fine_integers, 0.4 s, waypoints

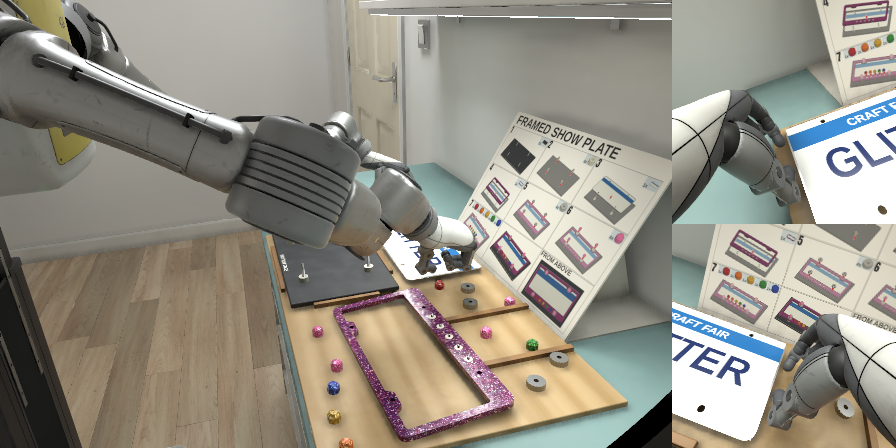R 705 -61 37, 4 34 -94, 100 -2 4, 14, tips 16 29 122, 18 72 124, 7 47 80, -11 43 72. L 726 263 39, 5 -34 -94, -100 -4 -4, 14, tips 16 -29 122, 18 -72 123, 7 -47 80, -11 -43 72. Base. Camera 364 -862 500, 17 91 -39, 98 -21 -7
70541,-6084,3693,-20605,-20365,-3992,1405,1614,2921,12241,1774,7239,12372,663,4653,8018,-1084,4301,7158,72598,26274,3895,20783,-20151,4085,1446,1615,-2906,12212,1797,-7236,12329,653,-4706,8036,-1069,-4314,7160,0,0,0

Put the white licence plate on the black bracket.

70448,-5936,1397,-20606,-20365,-3988,1382,1578,2957,12248,1770,7223,12371,660,4665,8041,-1086,4299,7167,72656,26191,1388,20783,-20146,4070,1450,1596,-2891,12217,1785,-7242,12331,649,-4710,8098,-1071,-4313,7168,-5,1,0
